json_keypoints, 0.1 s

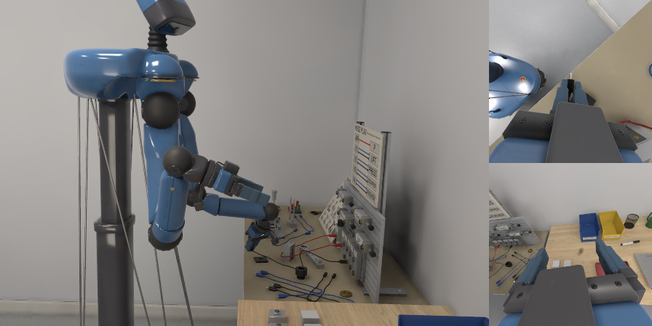R 378 -468 497, 92 13 -37, 14 -99 0, 94. L 366 371 61, -34 42 -84, 78 62 0, 14. Base. Camera 342 -1674 785, -1 99 -17, 100 1 3
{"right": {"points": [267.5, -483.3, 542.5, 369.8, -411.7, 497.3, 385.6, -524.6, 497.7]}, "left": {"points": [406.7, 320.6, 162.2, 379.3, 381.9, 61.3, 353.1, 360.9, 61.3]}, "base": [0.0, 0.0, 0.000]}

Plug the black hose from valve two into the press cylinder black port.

{"right": {"points": [267.4, -483.7, 542.8, 369.7, -412.1, 497.5, 385.4, -525.0, 498.0]}, "left": {"points": [408.7, 316.8, 205.1, 381.8, 378.2, 105.0, 364.9, 367.4, 104.9]}, "base": [-0.1, 0.0, 0.000]}
